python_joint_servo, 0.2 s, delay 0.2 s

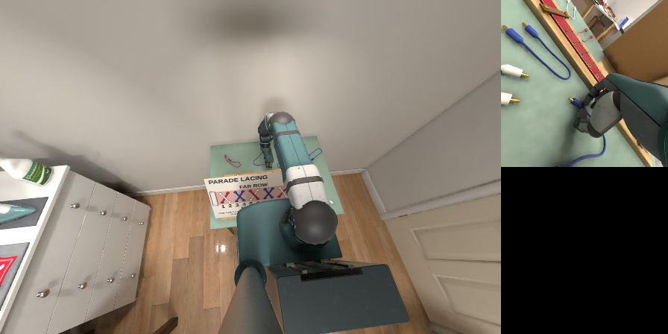R joints -3 88 60 69 170, 504 10 0, -2 10 -99, -98 -18 0, 3, tips 18 34 106, 18 60 108, 7 44 74. Torso joints 833. Base. Head -6 63. Camera 3 166 965, 45 -4 -89, -10 -100 0
arm.servo_j([-0.044, 1.536, 1.055, 1.207, 2.968])
arm.gripper.move(0.003)
arm.move_thumb(0.018, 0.034, 0.106)
arm.move_index(0.018, 0.060, 0.108)
arm.move_middle(0.007, 0.044, 0.074)
torso.move(0.833)
base.move(0.000, 0.000, 0.000)
head.move(-0.098, 1.101)

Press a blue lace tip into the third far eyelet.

arm.servo_j([-0.045, 1.555, 1.035, 1.205, 2.968])
arm.gripper.move(0.000)
arm.move_thumb(0.018, 0.037, 0.106)
arm.move_index(0.019, 0.053, 0.108)
